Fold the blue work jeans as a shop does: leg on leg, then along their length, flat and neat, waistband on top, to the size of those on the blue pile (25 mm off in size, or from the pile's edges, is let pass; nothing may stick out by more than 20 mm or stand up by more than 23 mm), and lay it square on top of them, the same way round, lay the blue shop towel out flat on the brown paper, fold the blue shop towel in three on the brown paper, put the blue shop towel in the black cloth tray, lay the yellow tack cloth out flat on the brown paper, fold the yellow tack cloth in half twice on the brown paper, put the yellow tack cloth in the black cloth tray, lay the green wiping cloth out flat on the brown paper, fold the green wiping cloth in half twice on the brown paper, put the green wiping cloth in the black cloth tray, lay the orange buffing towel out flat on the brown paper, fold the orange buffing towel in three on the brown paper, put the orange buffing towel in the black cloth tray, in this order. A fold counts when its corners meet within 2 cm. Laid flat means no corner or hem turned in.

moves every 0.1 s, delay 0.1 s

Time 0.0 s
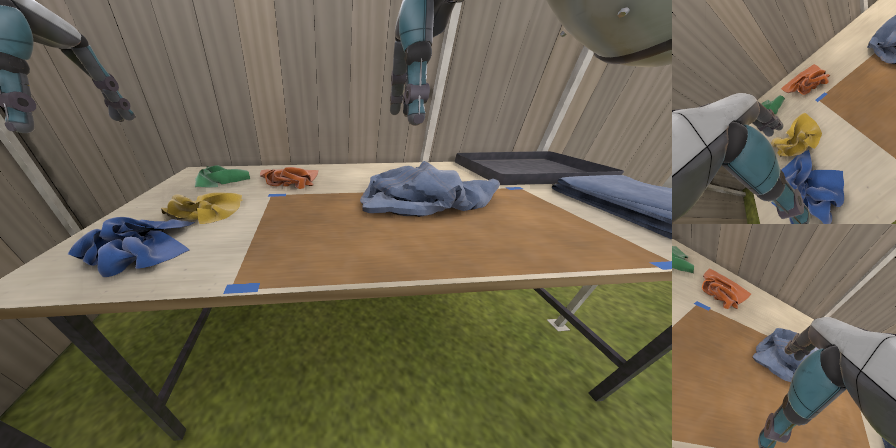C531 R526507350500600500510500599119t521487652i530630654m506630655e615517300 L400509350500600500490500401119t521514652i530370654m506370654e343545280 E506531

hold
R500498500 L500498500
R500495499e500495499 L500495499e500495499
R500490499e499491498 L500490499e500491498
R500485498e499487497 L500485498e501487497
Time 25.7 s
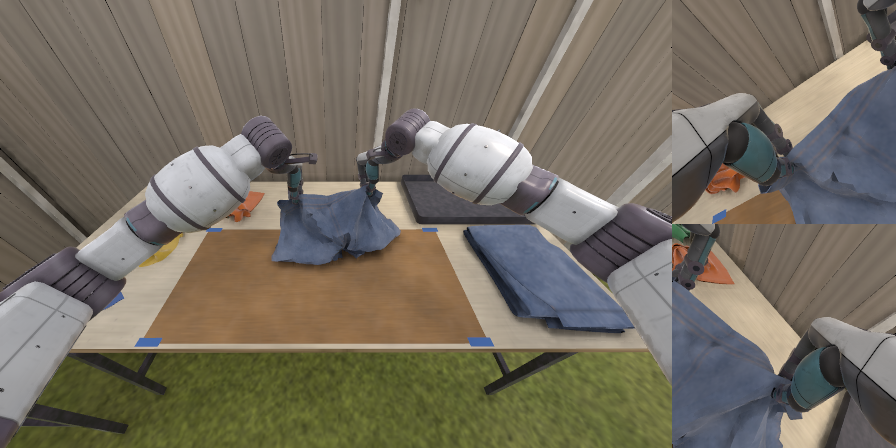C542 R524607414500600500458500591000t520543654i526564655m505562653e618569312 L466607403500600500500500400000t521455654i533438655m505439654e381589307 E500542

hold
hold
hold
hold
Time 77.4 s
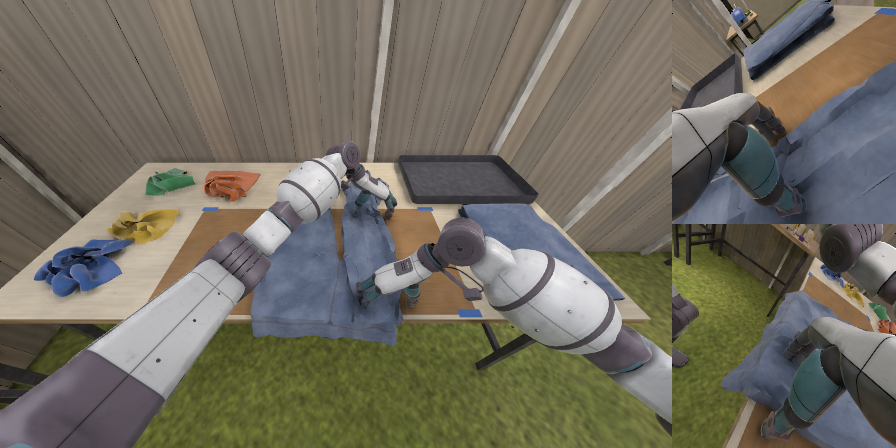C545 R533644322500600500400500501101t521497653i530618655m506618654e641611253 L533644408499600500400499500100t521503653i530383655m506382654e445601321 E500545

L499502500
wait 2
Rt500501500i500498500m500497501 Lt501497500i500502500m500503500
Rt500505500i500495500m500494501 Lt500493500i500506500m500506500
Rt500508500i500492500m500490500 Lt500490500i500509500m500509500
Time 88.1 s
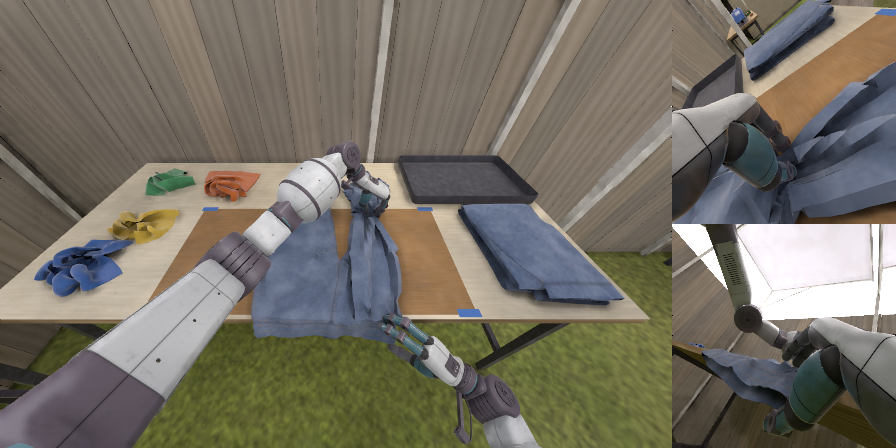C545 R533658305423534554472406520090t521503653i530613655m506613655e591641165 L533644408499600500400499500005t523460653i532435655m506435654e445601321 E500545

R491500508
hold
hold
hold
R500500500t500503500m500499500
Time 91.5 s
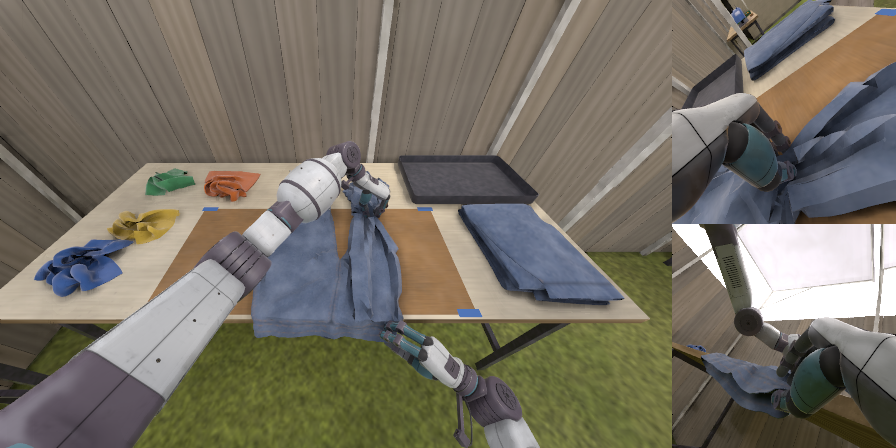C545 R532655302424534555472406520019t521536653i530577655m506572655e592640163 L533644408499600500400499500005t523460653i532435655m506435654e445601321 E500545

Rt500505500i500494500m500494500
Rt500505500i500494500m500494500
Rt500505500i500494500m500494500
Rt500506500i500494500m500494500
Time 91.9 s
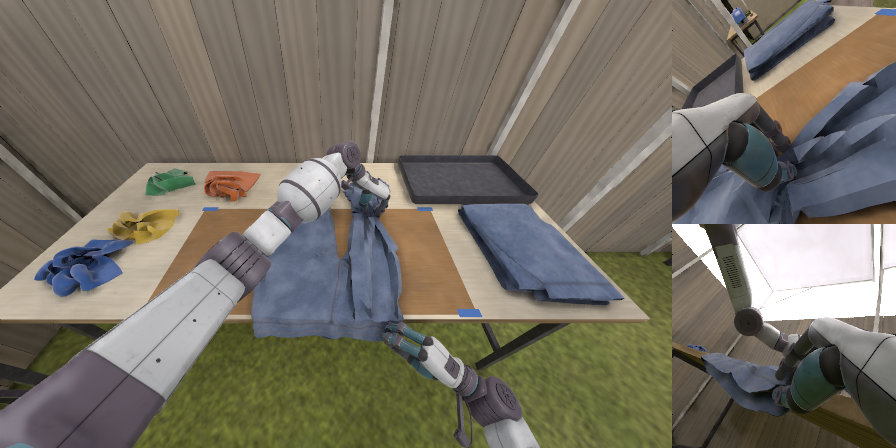C545 R532655302424534555472406520006t521541653i530570655m506566655e592640163 L533644408499600500400499500005t523460653i532435655m506435654e445601321 E500545

Rt500506500i500494500
Rt500506500i500494499
Rt500507500m500498499
Rt500507498i500495498m500497498
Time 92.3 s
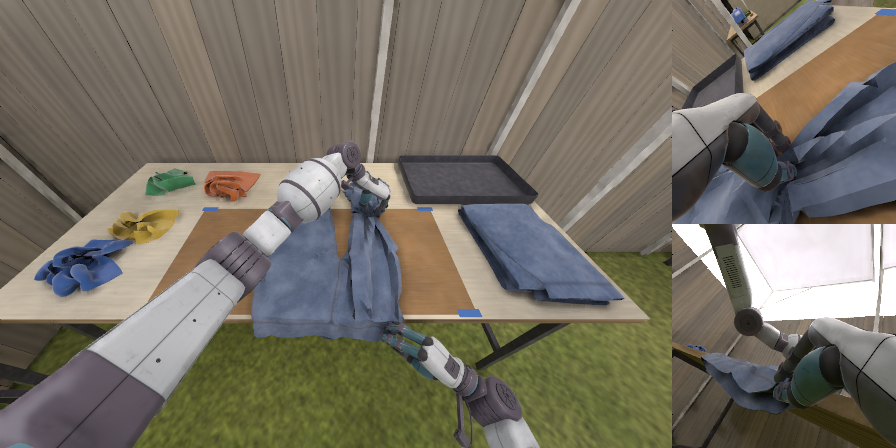C545 R532655302424534555472406520000t521545654i530565655m506562656e592640163 L533644408499600500400499500005t523460653i532435655m506435654e445601321 E500545

Rt501517494i499488495m500494496
Rt503526490i499481493m501491495
Rt503530488i499479491m501490494
hold
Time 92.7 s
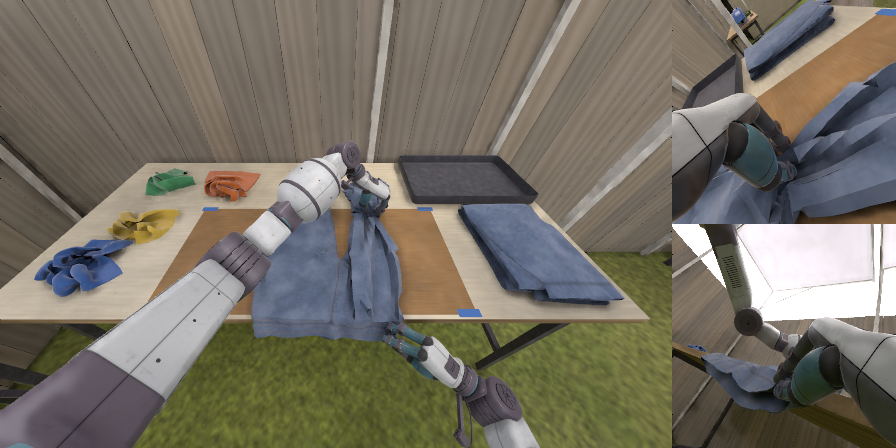C545 R532655302424534555472406520000t522547654i531562655m505562655e592640163 L533644408499600500400499500005t523460653i532435655m506435654e445601321 E500545

hold
hold
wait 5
R498490501497499494500 L498497501
R495480502495498488500 L496490501
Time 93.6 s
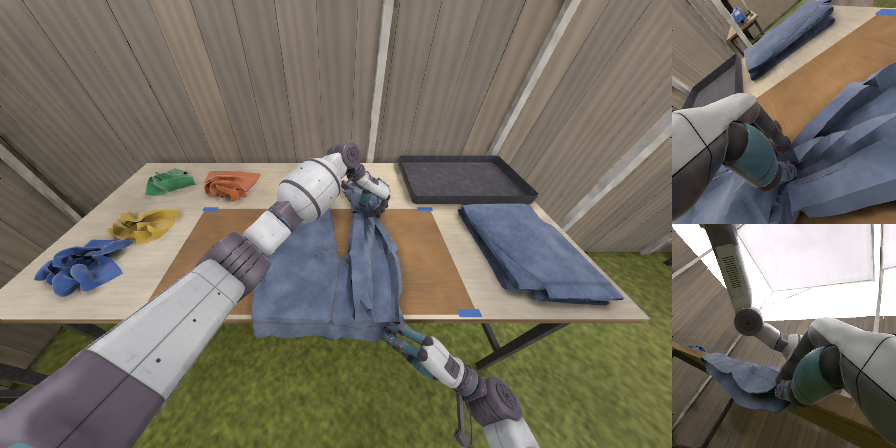C545 R532655302424534555472406520000t520548654i526562655m505561655e592640163 L533644408499600500400499500005t523460653i532435655m506435654e445601321 E500545

R494476502495498485500e551477507 L496485501
R494475501495499485500 L497483501
R494474501495499486500 L498483501
R494475501495498486500e559468527 L497483501
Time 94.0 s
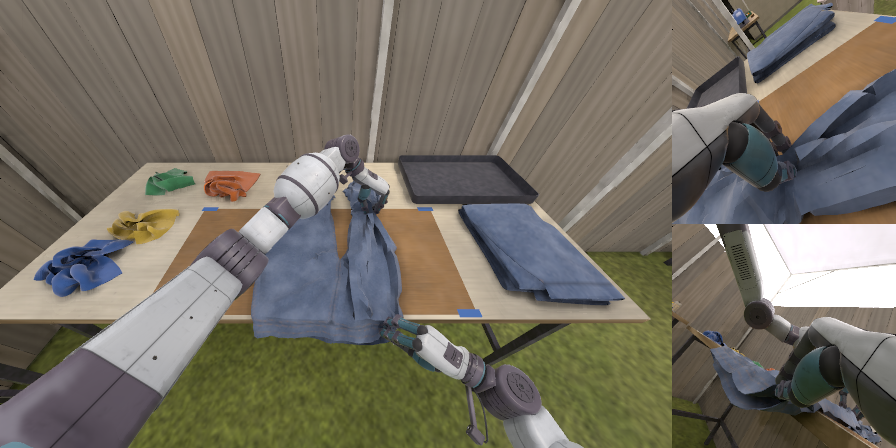C545 R530646303431553549453416526000t520548654i526563655m505561655e612631166 L532638408499600500400499500005t523460653i532435655m506435654e443600321 E500545

R492476501495498486500e556468534 L496483501
R490476502496498486500e550469540 L494482502500500499500
R486477502498497486500e537478542 L489483502500500498500
R482479501499497486500e516497537 L485483502500500498500
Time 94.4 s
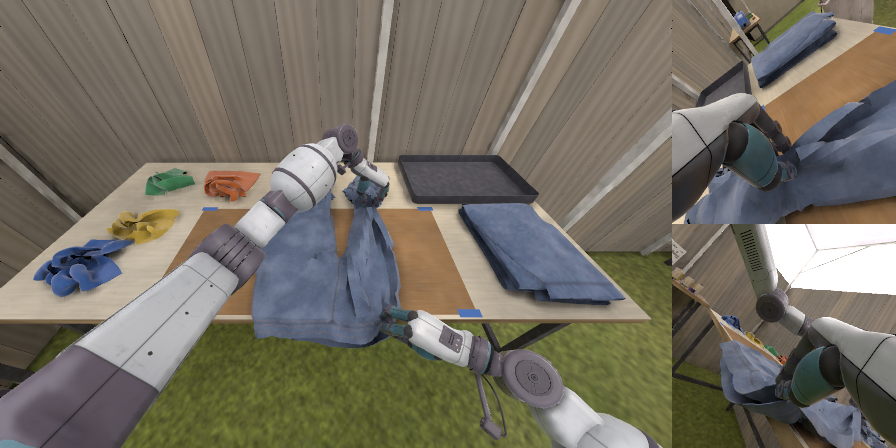C545 R527636303443570542436430530000t520548654i526563655m505561655e636617180 L530630408500600500400500500005t523460653i532435655m506435654e442597323 E500545

R482484502499498488500 L483484502500500497500
R490490502499499493500 L484483502500500497500
L489489502
L497496500
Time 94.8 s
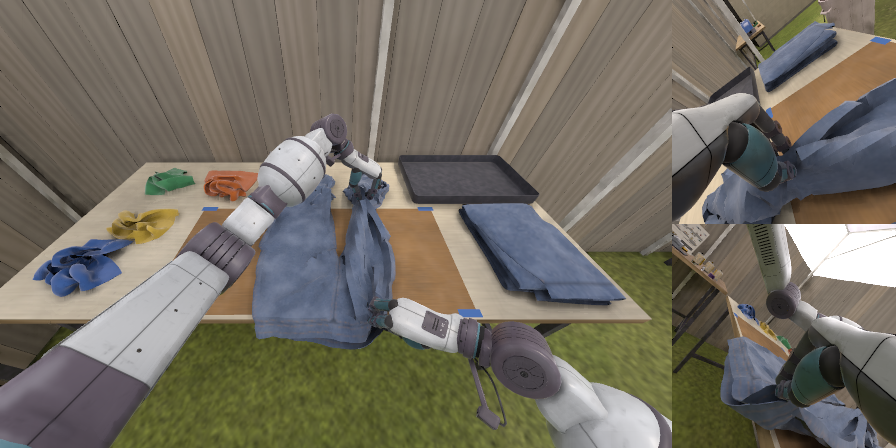C545 R521630304455580539424442529000t519548654i526563655m505561655e639619193 L523623409504600501400504500005t523460653i532435655m506435654e436596323 E500545

hold
hold
hold
hold
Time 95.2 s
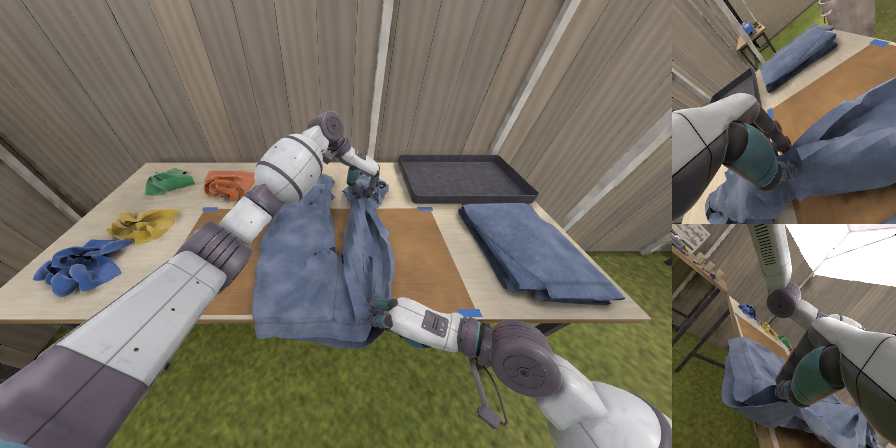C545 R521630304454580539424442529000t519548654i526563655m505561655e639618193 L522622409504600500400504500005t523460653i532435655m506435654e435596323 E500545

hold
hold
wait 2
R500500502 L500499502 B498500500
R500500505 L500499505 B496500500
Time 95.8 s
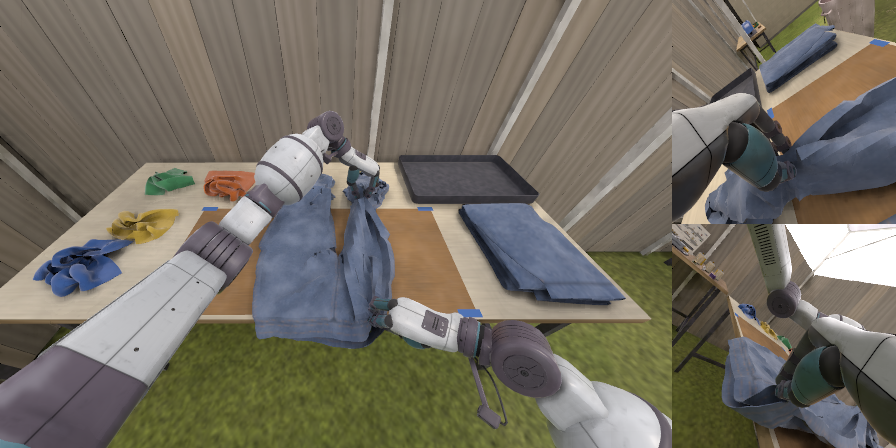C545 R521630304454580539424442529000t519548654i526563655m505561655e639618193 L522622409504600500400504500005t523460653i532435655m506435654e436596323 E500545

R500500507 L500499507 B493500500
R500500508 L500499509 B490500500
R500499510 L500499511 B488500500
R500499512 L500498513 B487500500
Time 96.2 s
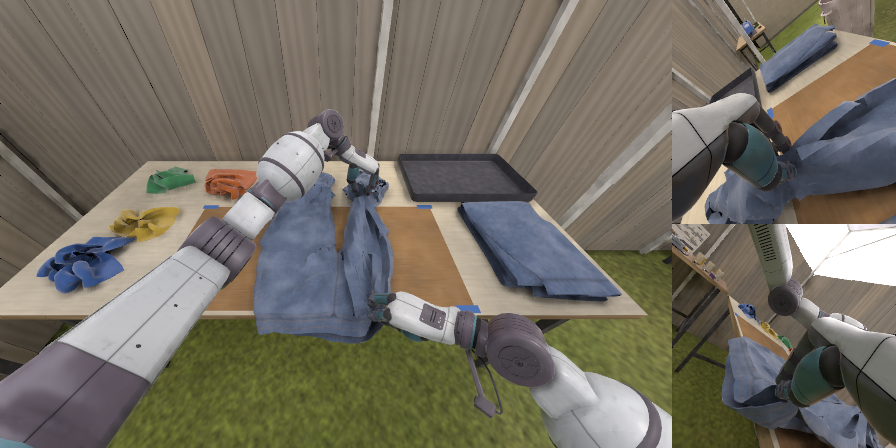C545 R521630307454580539424442529000t519548654i526563655m505561655e639620197 L522622413504600500400504500005t523460653i532435655m506435654e438594325 E500545

R501500514 L501499514 B486500501
R501500515 L501500515 B485500501
R500500514 L500500514 B486500500
R500500513 L500499513 B487500500
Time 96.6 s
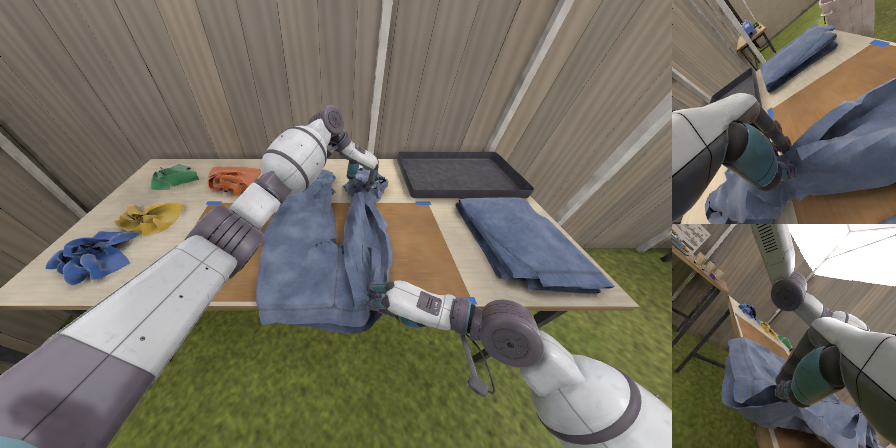C545 R521630314454580539424442529000t519548654i526563655m505561655e638622203 L523622419504600500400504500005t523460653i532435655m506435654e442589327 E500545

R500500513 L500498513 B487500500
R500500511 L500500511500500500500 B489500500
R500500508 L500499508 B491500500
R501500506 L501499506 B494500500
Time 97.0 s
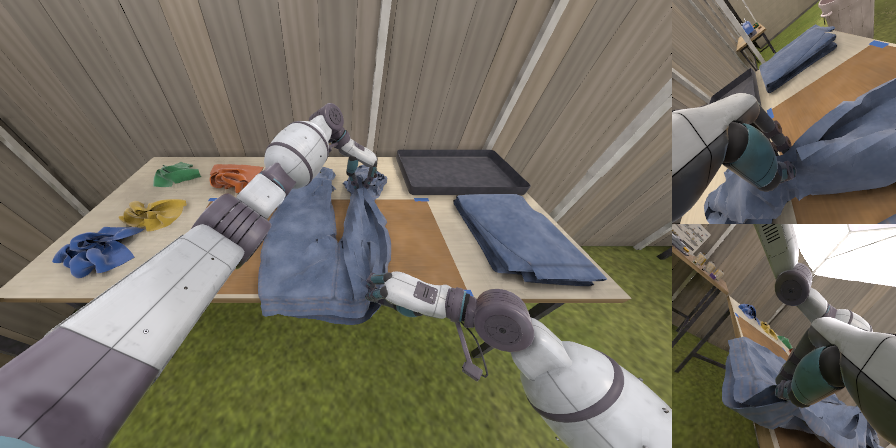C545 R521630319454580539424442529000t519548654i526563655m505561655e637624208 L523622424504600499400504500005t523460653i532435655m506435654e447583330 E500545

L500501504 B497500500
R500500501
hold
hold
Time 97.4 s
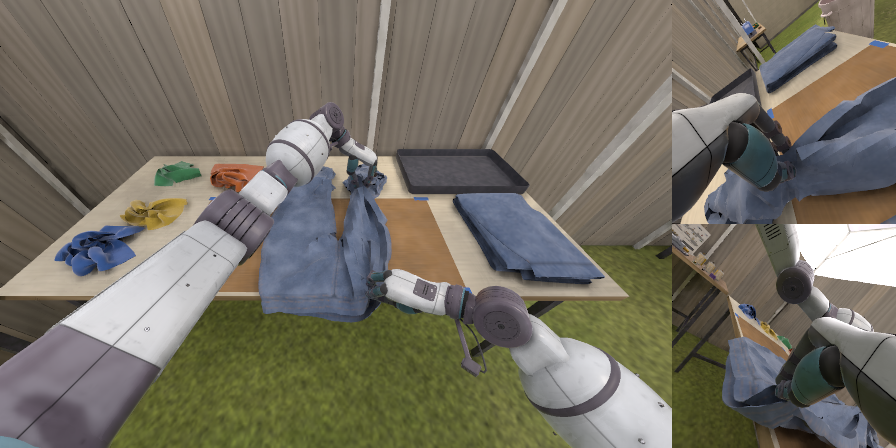C545 R521630320454580539424442529000t519548654i526563655m505561655e637624209 L523622425504600500400504500005t523460653i532435655m506435654e449581330 E500545

hold
hold
hold
L500500500
R495497500500499497500 L498498500
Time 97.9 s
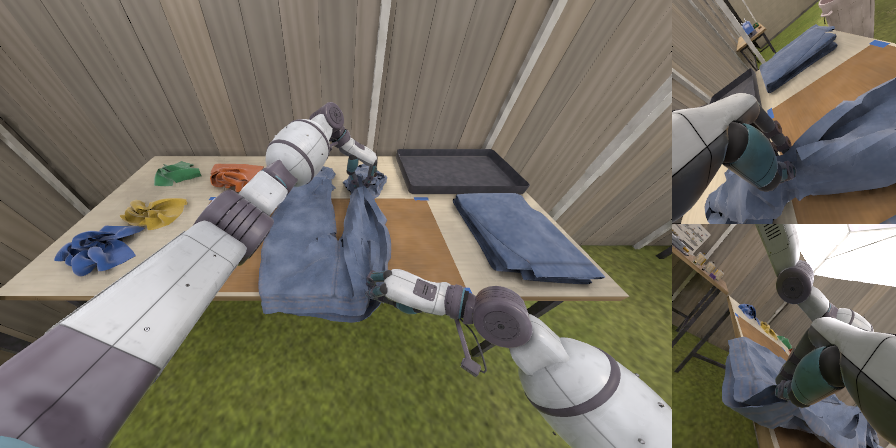C545 R521630320454580539424442529000t519548654i526563655m505561655e637624209 L523622426504600500400504500005t523460653i532435655m506435654e449581330 E500545

R486491500499498491500 L494492501500500499500
R479486501498498487500 L490488502500500498500
R477484502497498486500 L488487502500500498500
R477485502498498485500 L488489502500500497500
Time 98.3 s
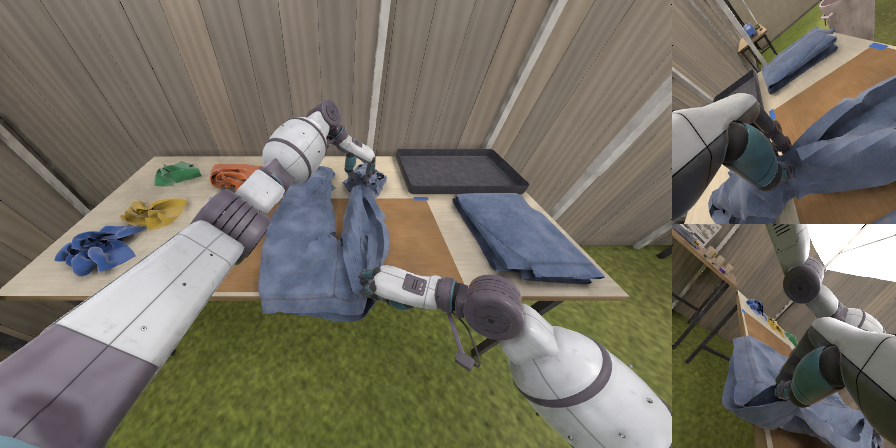C545 R516627320463585537417451528000t519548654i526563655m505561655e634627219 L520619426506600500400506500005t523460653i532435655m506435654e447581330 E500545

R476486501498497485500 L488489502500500497500
R476488500498497485500 L484491501500500497500
R475491500499497486500 L478494502500499496500
R473494500499497486500 L474497502500499495500
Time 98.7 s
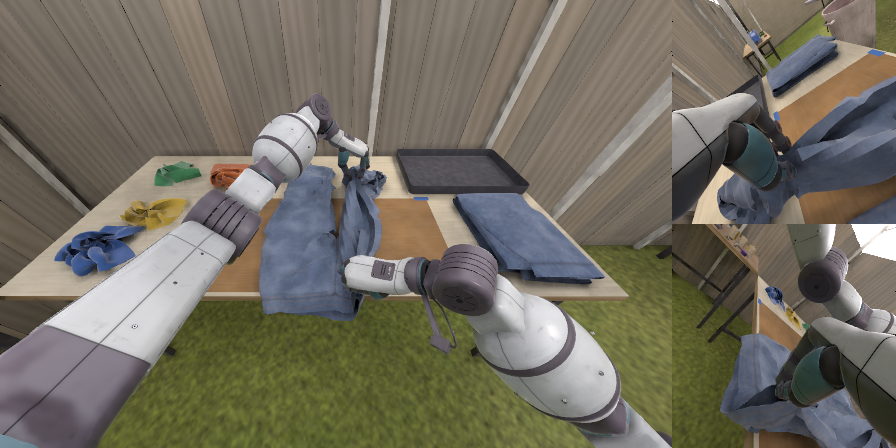C545 R507621320481592533408472526000t519548654i526563655m505561655e623632244 L515614427510600500400510500005t523460653i532435655m506435654e442581330 E500545

R472496500499497485500 L473497502500499494500
R472495500499497485500 L474497501500499494500
R473495500499497485500 L475497501500499494500
R473496500499497485500e454495549 L475497502500499495500
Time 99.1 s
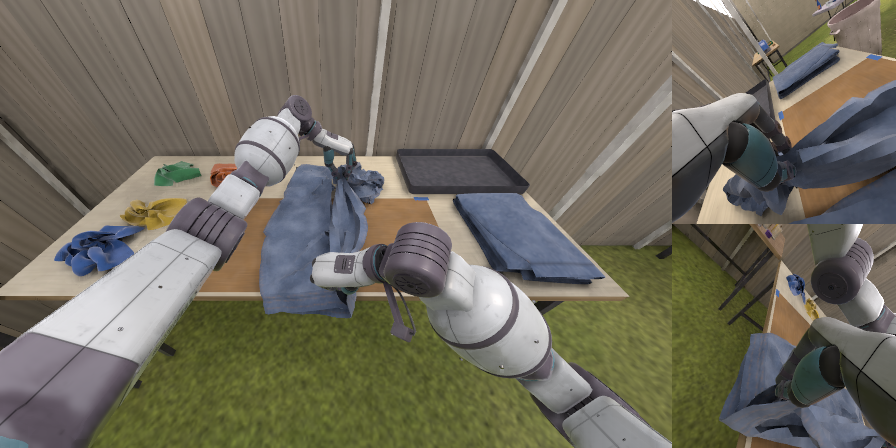C545 R496620320500595532403493522000t519548654i526563655m505561655e608633268 L504613427518598500402518498005t522460653i532435655m506435655e434585328 E500545

R473496499499497486500 L474499502500499495500
R472500499499497487500 L475502501500499494500
R471507499500497487500 L475509501500498492500
R470513499500498488500e471483534 L474515502501498492500
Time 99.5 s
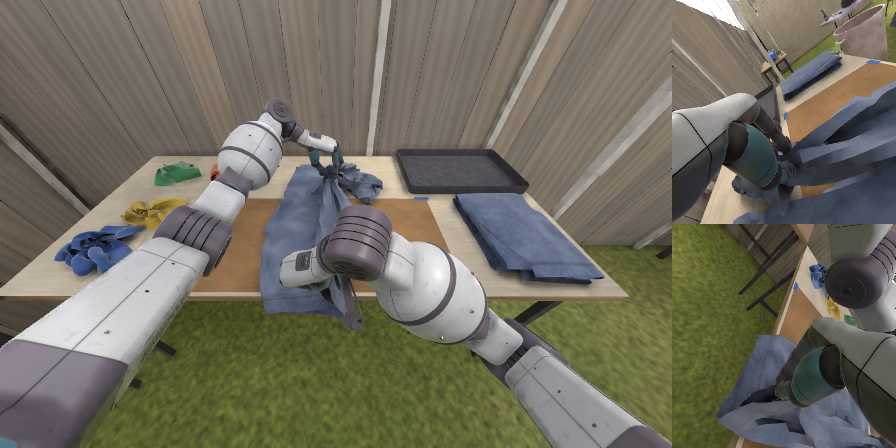C545 R485619320519593532403514518000t519548654i526563655m505561655e589630287 L493613428526596501404526497005t522460653i532435655m506435655e427588326 E500545

R470515499499498489500e481471539 L474517502501498492500
R472516500499498490500e482466539 L474515503500498492500
R472516500499498490500e479466537 L475516502500498491500
R473517500499498490500e476468533 L476518501501498491500
